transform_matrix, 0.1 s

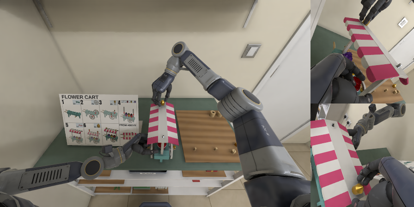R 534 -36 255, 0 0 -100, -64 77 0, 34, tips 14 22 124, 24 71 125, 6 71 125, -10 40 66, -22 40 59. L 347 -1 163, -8 -96 -26, -100 8 0, 17, tips 15 -24 124, 16 -69 126, 7 -44 74, -10 -40 66, -22 -40 59. Base. Head 0 41. Camera 118 1 608, 75 0 -66, 0 -100 0
right matrix: -0.766 -0.643 0.000 0.534 -0.643 0.766 0.001 -0.036 -0.001 0.001 -1.000 0.255; gripper: 0.034; thumb: 0.014 0.022 0.124; index: 0.024 0.071 0.125; middle: 0.006 0.071 0.125; ring: -0.010 0.040 0.066; little: -0.022 0.040 0.059
left matrix: -0.023 -0.997 -0.076 0.347 -0.259 0.079 -0.963 -0.001 0.966 -0.002 -0.260 0.163; gripper: 0.017; thumb: 0.015 -0.024 0.124; index: 0.016 -0.069 0.126; middle: 0.007 -0.044 0.074; ring: -0.010 -0.040 0.066; little: -0.022 -0.040 0.059
base: 0.000 0.000 0.000
head: 0.000 0.721

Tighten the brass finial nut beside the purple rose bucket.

right matrix: -0.766 -0.643 0.000 0.534 -0.643 0.766 0.001 -0.035 -0.001 0.000 -1.000 0.255; thumb: 0.015 0.022 0.124
left matrix: -0.023 -0.997 -0.075 0.348 -0.259 0.078 -0.963 -0.002 0.966 -0.003 -0.260 0.162; index: 0.015 -0.069 0.126; middle: 0.006 -0.044 0.074
